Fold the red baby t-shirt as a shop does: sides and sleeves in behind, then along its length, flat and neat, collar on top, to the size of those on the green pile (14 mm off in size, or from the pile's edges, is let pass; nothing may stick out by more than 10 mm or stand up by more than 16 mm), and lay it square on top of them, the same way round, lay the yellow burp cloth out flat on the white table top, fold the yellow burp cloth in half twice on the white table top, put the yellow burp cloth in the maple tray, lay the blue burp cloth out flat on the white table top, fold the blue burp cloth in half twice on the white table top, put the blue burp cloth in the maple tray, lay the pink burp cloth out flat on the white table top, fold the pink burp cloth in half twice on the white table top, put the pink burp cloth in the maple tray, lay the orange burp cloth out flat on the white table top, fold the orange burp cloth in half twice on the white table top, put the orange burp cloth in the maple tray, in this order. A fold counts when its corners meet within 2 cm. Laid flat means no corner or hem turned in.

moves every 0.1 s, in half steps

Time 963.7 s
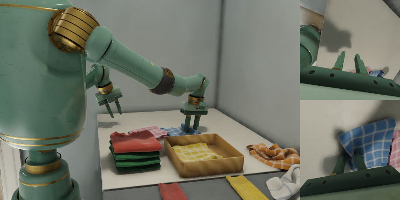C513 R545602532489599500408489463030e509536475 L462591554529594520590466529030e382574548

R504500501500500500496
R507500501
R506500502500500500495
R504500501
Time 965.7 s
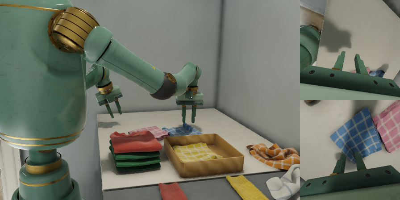C513 R542592534500600502400500500029e510539468 L462591554529594520590466529030e382574548

R475492502500530497500
R475492505498532496500
R476496503498532496500
R477498502500532500500
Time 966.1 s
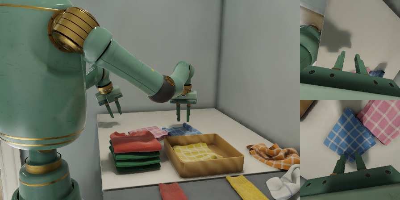C513 R537591534503600501403503524029e509541467 L462591554529594520590466529030e382574548

R480498502502532501500
R480500502502532501500
R477502502500532503500
R477502502500532503500
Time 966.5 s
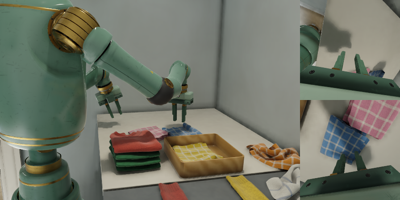C513 R533591535503600501411502545029e508543466 L462591554529594520590466529030e382574548

R479500503500532503500
R482500503502532501500
R482500503502532501500
R480504502503530503500
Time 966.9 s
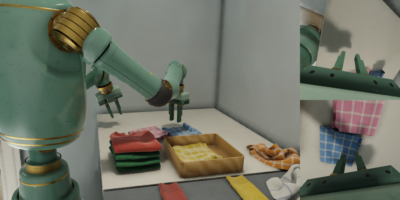C513 R528591536501600502427500568029e507544466 L462591554529594520590466529030e382574548

R479506503502528504500
R482506503500528503500
R483506501502526501500
R483506501502524501500
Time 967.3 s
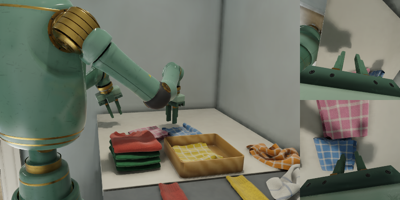C513 R524593536500600503442498582029e505546465 L462591554529594520590466529030e382574548

R484506500502524501500
R484508500502522501500
R486508501500520500505
R487506502499518502500
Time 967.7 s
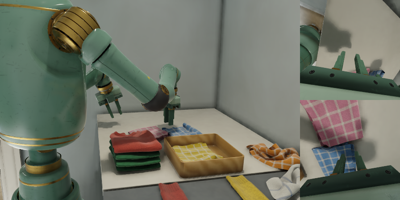C513 R521594536500600503455497589029e504548465 L462591554529594520590466529030e382574548

R489506501500514503500
R493504499502508501500
R498500499
hold
hold
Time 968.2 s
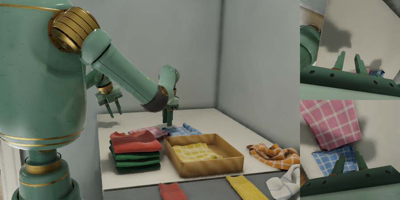C513 R520595537499600503462496592034e503549465 L462591554529594520590466529030e382574548

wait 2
R500502500498500499503
R497504500496500499500
R496506502496500499495
R496508502496500499500
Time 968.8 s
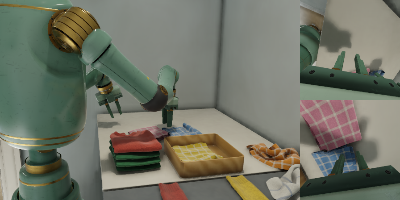C513 R519596537500600501462499592032e503548466 L462591554529594520590466529030e382574548

R494510500494500498500
R493510502494500498500
R495510503496500499500
R499508502
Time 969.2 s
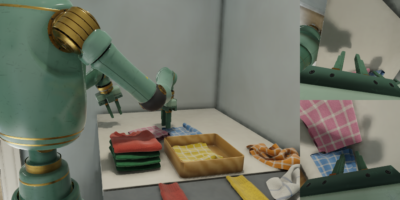C513 R518599537501600497462503592032e502548468 L462591554529594520590466529030e382574548

R500508500
R498510499
R498510499
R500510500
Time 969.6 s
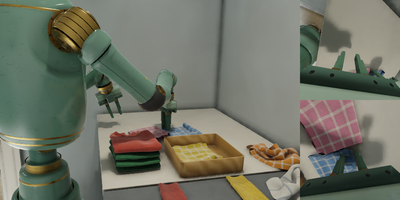C513 R518601537501600497462503592032e501549468 L462591554529594520590466529030e382574548

R500508500
R500504500
hold
hold
R500500497500500500496
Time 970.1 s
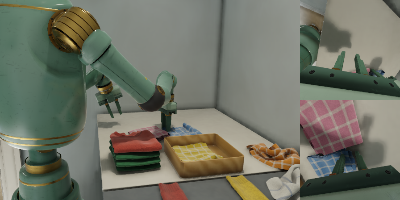C513 R518602537501600497462503592032e501549468 L462591554529594520590466529030e382574548

R501500496500500500491
R502500494
R502500494500500500495
R501500496
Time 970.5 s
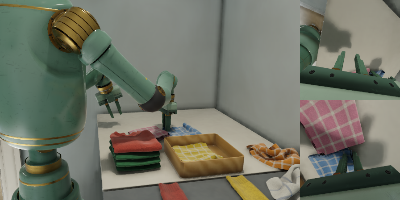C513 R519602536501600497462503592018e501549468 L462591554529594520590466529030e382574549

R501500496500500500496
R502500494
R502498494500500500496
R502498494
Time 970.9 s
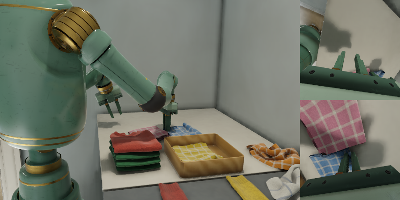C513 R519602535501600497462503592010e502549467 L462591554529594520590466529030e382574549

R502500494500500500497
R501500496
R501498496
hold
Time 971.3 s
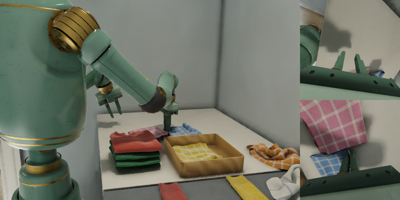C513 R520602534501600497462503592004e502550466 L462591554529594520590466529030e382574548

hold
R498500499500500500495
hold
hold
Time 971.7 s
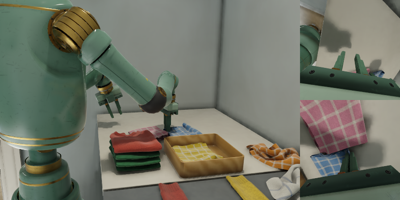C513 R520602534501600497462503592003e502550465 L462591554529594520590466529030e382574548

R500498500
hold
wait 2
R501490498
R501480496
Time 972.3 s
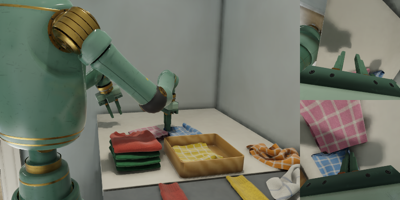C513 R520600534501600497462503592003e502549465 L462591554529594520590466529030e382574548

R502474494
R501476493
R501486496
hold
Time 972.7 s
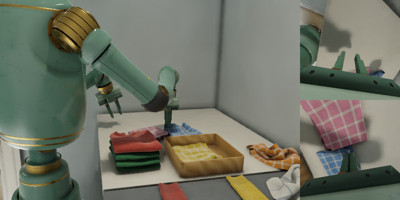C513 R520596533501600497462503592003e504548464 L462591554529594520590466529030e382574548

hold
hold
R501486490502500501500
R504472480504500501500
R507468477504500501500
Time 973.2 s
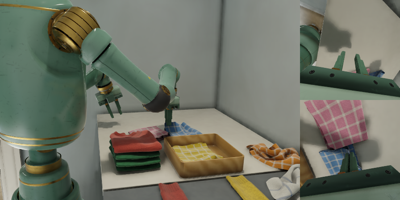C513 R520594532501600498462502592003e505548461 L462591554529594519590466529030e382574549

R507470477504500501500
R506474481504500501500
R502480486506500502500
R501490493507500504500
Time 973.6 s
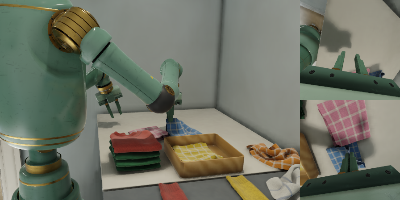C513 R522588527500600503462497592003e508547455 L462591554529594520590466529030e382574549

R498500499509500505500
R493512505509498505500
R491522508512498505500
R491528511512498505500
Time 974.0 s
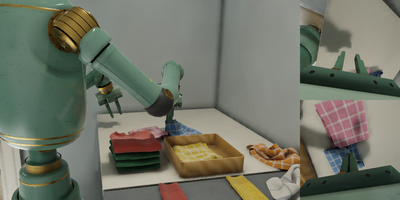C513 R521590527496599510461489591003e506550453 L462591554529594520590466529030e382574548

R492528509509498505500
R494528508507500504500
R495528506507500501500e480520496
R496524505507500501500
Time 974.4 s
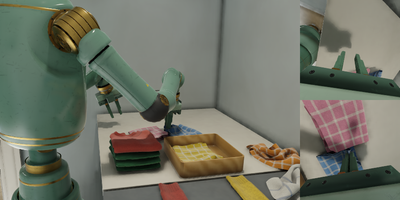C513 R519597529493598516461483590003e502553452 L462591554529594520590466529030e382574548

R496520505
R497510503502500501500
hold
hold
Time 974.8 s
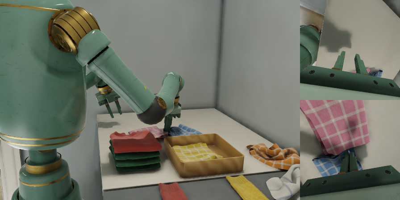C513 R519599530492598518461481590003e501555452 L462591554529594520590466529030e382574548

R491500516502500501520
R484500531
R484488534
R487474528501498498500
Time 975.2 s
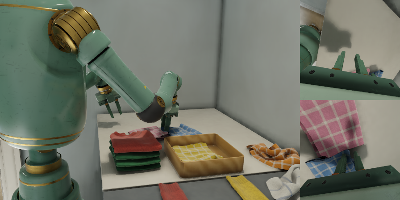C513 R517599534492598518461480590023e500554456 L462591554529594520590466529030e382574548

R493474515500490497500
R500480503497482495500
R506482500497478495500
R508482499495476496503
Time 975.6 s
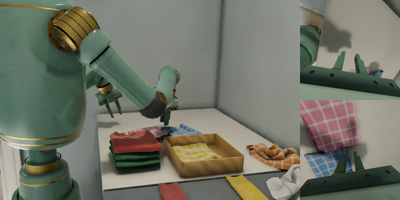C513 R516594537493598516450483585023e502552459 L462591554529594520590466529030e382574548

R513484500494474495500
R514484502494474492500
R517486501494474492500
R520488501495472493500
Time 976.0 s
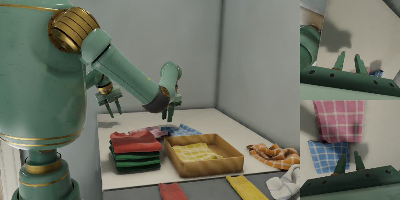C513 R520591537495599510433489574026e505548463 L462591554529594520590466529030e382574548

R524488502495470493500
R526490501494470492505
R526492501495470490500
R524496502495470490500
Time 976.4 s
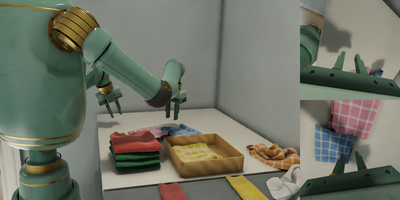C513 R525589538499600505418496556031e507545466 L462591554529594520590466529030e382574548

R524496502494468492500
R523496501495468493500
R521498500497470495500
R521500497498470499504
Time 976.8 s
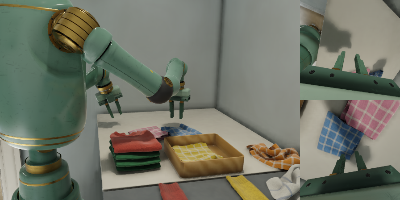C513 R531588538503600502406503535031e508542468 L462591554529594520590466529030e382574548

R521498497499470502500
R521498497500470503500
R519500496502468504500
R518500494502470504500
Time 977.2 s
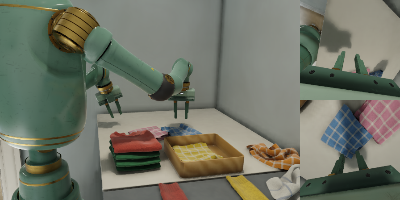C513 R535588537500600502401500511035e509540469 L462591554529594520590466529030e382574548

R516498493500472503500
R516500493500472503500
R515500492500474503500
R515502492500476503500
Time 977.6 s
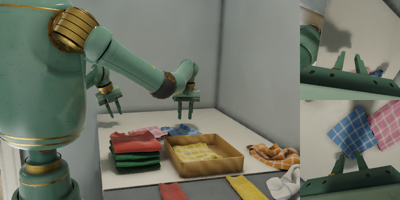C513 R539588536497600502401497489035e510538469 L462591554529594520590466529030e382574548

R515502492500476503500
R514500493500476503500
R514500493500480503500
R512502492500482503506
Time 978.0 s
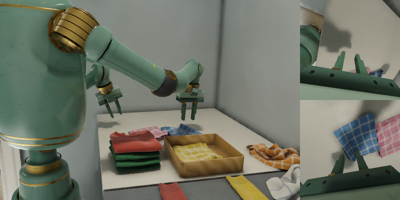C513 R542589534494600502404495472035e511537470 L462591554529594520590466529030e382574548

R511502493500482503500
R510500495502486501500
R505500497500492500500
hold
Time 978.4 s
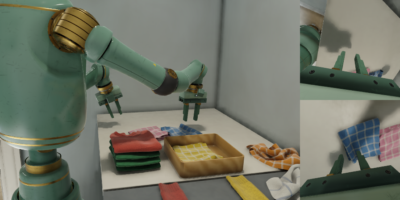C513 R544590533493600501408494462041e511536470 L462591554529594520590466529030e382574548

hold
hold
hold
R501512498
R504526495501498498500
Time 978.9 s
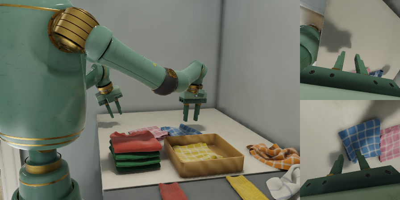C513 R545591533493600501408494462041e511536471 L462591554529594520590466529030e382574548

R505532494
R505530494500498497500
R501516496
R500504497
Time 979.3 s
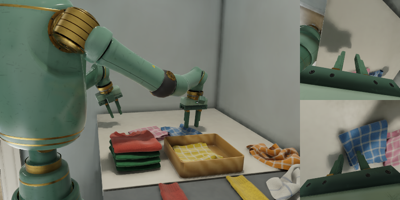C513 R546597532494600501408495460041e510538470 L462591554529594520590466529030e382574548

hold
R500498500
R500500500
R500508500
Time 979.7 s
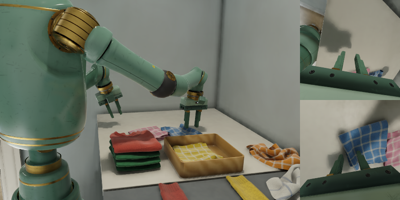C513 R546597532494600501408495460041e510538470 L462591554529594520590466529030e382574548

R500516500
R499522502497498500500
R499526502
R502524501
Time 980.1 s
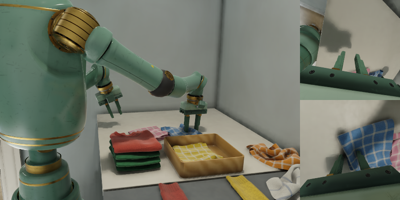C513 R546602532494600500409494460041e509538473 L462591554529594520590466529030e382574548

R503520500
R500514500
R500512500
R500508500
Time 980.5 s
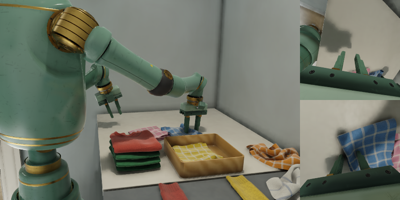C513 R546603532494600499409494460041e508537474 L461591554530594520589466529030e382574549

R501506498
hold
R500504500
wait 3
R500504500500500500495
hold
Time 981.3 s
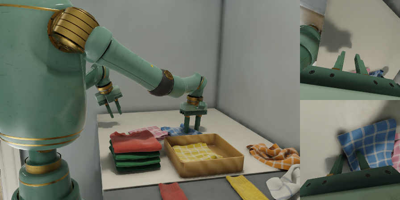C513 R546603532494600499409494460036e508537474 L462591554530594520589466529030e382574548

hold
hold
R500504497501500498495
hold
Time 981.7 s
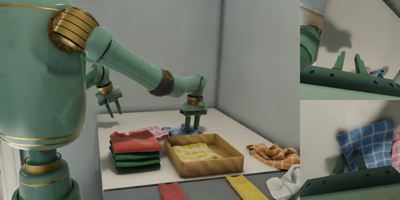C513 R546603532494600500409494460031e508538474 L462591554529594520590466529030e382574548

R501506498500500500495
hold
R501504498500500500495
hold
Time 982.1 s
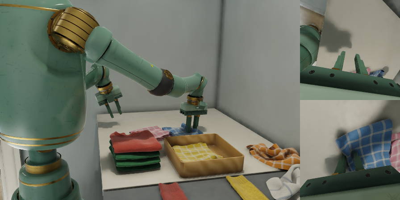C513 R546603532494600499409494460023e508537474 L462591554529594520590466529030e382574548

R500506497501500498495
hold
R500504497500500500495
hold
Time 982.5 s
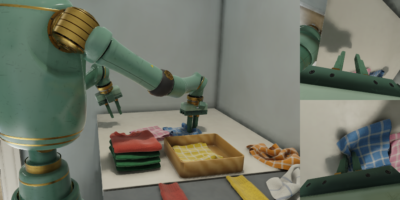C513 R546603532494600500409494460014e508537473 L462591554529594520590466529030e382574548

R498506499500500500496
hold
R498504499500500500496
hold
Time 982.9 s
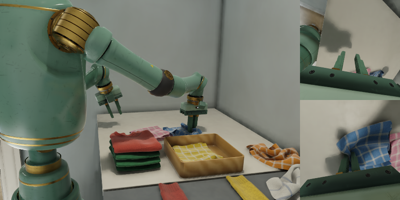C513 R546602532494600500409495460009e508537474 L462591554529594520590466529030e382574548

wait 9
R497504497
hold
hold
hold
hold
hold
hold
R500506497
hold
hold
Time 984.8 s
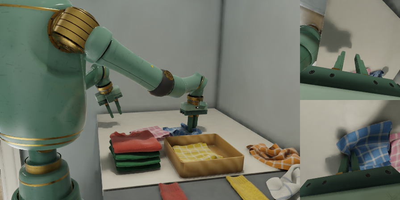C513 R546602532494600500409495460009e508538473 L462591554529594520590466529030e382574548

R498504499
hold
hold
hold
hold
hold
hold
R498506499
hold
hold
R500504497
hold
hold
hold
hold
R498506499
hold
hold
R498504499
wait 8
R500506497
hold
hold
R498504499
hold
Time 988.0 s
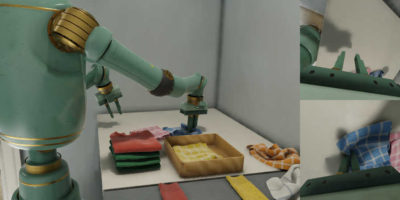C513 R546602532494600500409495460009e508537473 L462591554529594520590466529030e382574548

hold
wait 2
R498496496
R498486496500502500500
R498476499500504500495
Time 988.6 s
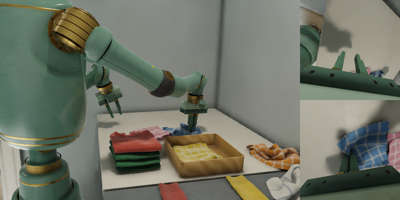C513 R546600532494600500408495461004e509538472 L462591554529594520590466529030e382574548

R497470500
R497472500501502498500
R498478499
R498486499
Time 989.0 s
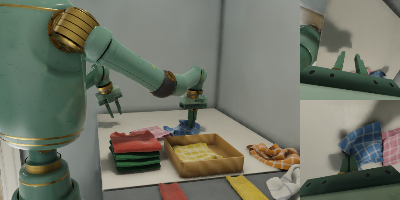C513 R546595532495600501408496462003e510538470 L462591554529594520590466529030e382574548

hold
hold
hold
hold
R495488496
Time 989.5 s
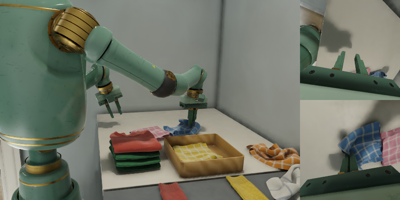C513 R546595532495600501408495462003e510537470 L462591554529594520590466529030e382574548

R490478494500502500500
R487472494
R484470494
R481470494
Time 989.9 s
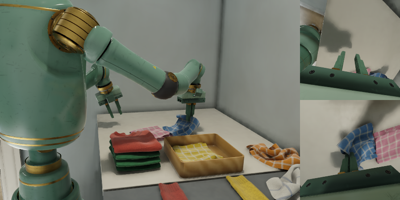C513 R542588530495600501407496463003e511538467 L462591554529594520590466529030e382574548

R480470493500502503500
R475470492
R471470491500500500500
R467472490500500497500
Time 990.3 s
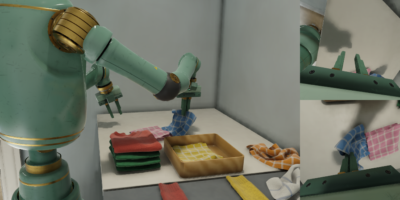C513 R537581529496600502407497463003e513538462 L462591554529594520590466529030e382574548

R465476489
R465478489501502498500
R465480489
R467484490500502500500
